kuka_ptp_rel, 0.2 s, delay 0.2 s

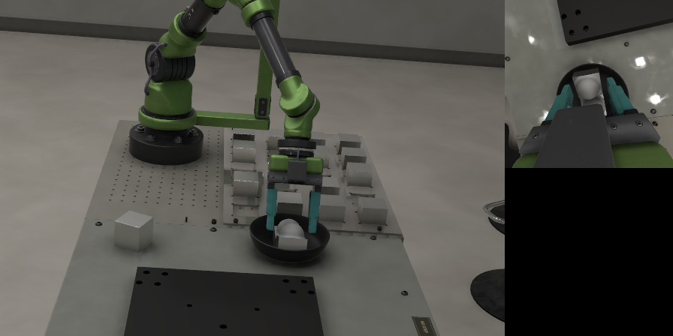R joints -33 37 0 95 -36 36 47, 472 253 61, 41 0 -91, -2 -100 0, 64. Camera 1815 90 733, -92 6 -39, 3 100 8

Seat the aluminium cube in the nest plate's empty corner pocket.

PTP_REL {A1 6.62, A2 -2.38, A3 1.16, A4 2.53, A5 3.84, A6 2.02, A7 -6.01}
